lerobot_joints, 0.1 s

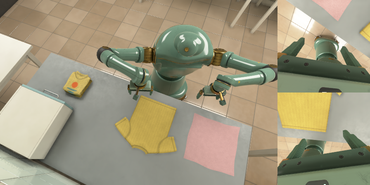R joints 170 56 -110 111 -100 131 -172, 465 -271 189, 0 0 -100, 0 -100 0, 110. L joints 151 41 -94 119 162 -115 117, 455 148 131, 0 0 -100, 0 -100 0, 110. Torso joints 80. Base. Camera 832 -247 1060, -39 -4 -92, -5 100 -2
{"right_j1.pos": 169.6, "right_j2.pos": 55.7, "right_j3.pos": -110.2, "right_j4.pos": 111.5, "right_j5.pos": -99.9, "right_j6.pos": 130.8, "right_j7.pos": -172.5, "right_grip.pos": 100, "left_j1.pos": 151.0, "left_j2.pos": 40.7, "left_j3.pos": -94.4, "left_j4.pos": 118.9, "left_j5.pos": 162.0, "left_j6.pos": -115.1, "left_j7.pos": 116.5, "left_grip.pos": 100, "t1.pos": 80.0, "forward.pos": 0.0, "left.pos": 0.0, "turn_left.pos": 0.0}

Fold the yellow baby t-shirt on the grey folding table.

{"right_j1.pos": 169.6, "right_j2.pos": 55.6, "right_j3.pos": -110.2, "right_j4.pos": 111.4, "right_j5.pos": -99.9, "right_j6.pos": 130.7, "right_j7.pos": -172.5, "right_grip.pos": 100, "left_j1.pos": 151.0, "left_j2.pos": 40.7, "left_j3.pos": -94.4, "left_j4.pos": 118.8, "left_j5.pos": 162.0, "left_j6.pos": -115.1, "left_j7.pos": 116.5, "left_grip.pos": 100, "t1.pos": 80.0, "forward.pos": 7.3, "left.pos": -1.0, "turn_left.pos": -1.4}
